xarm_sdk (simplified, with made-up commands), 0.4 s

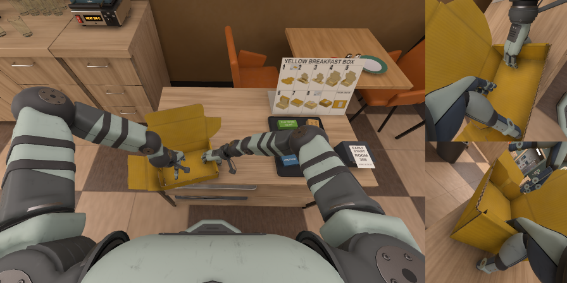R 457 2 754, 3 2 -100, 17 99 2, 62, tips 12 1 104, 17 76 105, 3 76 105, -11 77 102. L 393 139 854, -28 1 -96, -94 17 28, 81, tips 13 11 103, 18 -88 105, 4 -91 105, -11 -92 101. Base. Head 0 60. Camera 117 -1 1555, 50 0 -87, 0 -100 0
right.set_servo_cartesian([457.0, 1.7, 754.0, 178.6, 1.3, 170.4])
right.set_gripper_position(655)
right.move_thumb(12.1, 1.4, 104.5)
right.move_index(17.5, 76.4, 105.2)
right.move_middle(3.3, 75.9, 105.1)
right.move_ring(-11.0, 76.9, 102.3)
left.set_servo_cartesian([393.3, 139.4, 854.4, 163.7, -2.2, -99.6])
left.set_gripper_position(850)
left.move_thumb(13.3, 10.8, 103.2)
left.move_index(17.7, -87.8, 104.7)
left.move_middle(3.7, -90.7, 105.0)
left.move_ring(-10.6, -92.4, 101.4)
base.move(0.0, 0.0, 0.0)
head.move(0.0, 59.9)

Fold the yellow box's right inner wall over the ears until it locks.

right.set_servo_cartesian([459.9, -0.6, 751.1, 179.8, 0.4, 175.3])
right.set_gripper_position(605)
right.move_thumb(13.1, 1.4, 104.5)
right.move_index(17.5, 71.4, 105.2)
right.move_middle(3.3, 71.0, 105.1)
right.move_ring(-11.0, 71.9, 102.3)
left.set_servo_cartesian([394.8, 139.8, 853.6, 163.7, -2.2, -99.6])
left.set_gripper_position(846)
left.move_thumb(12.5, 10.5, 102.8)
left.move_index(17.9, -89.0, 104.7)
left.move_middle(3.6, -89.7, 105.4)
left.move_ring(-10.8, -90.0, 102.4)
base.move(0.0, -0.1, 0.0)
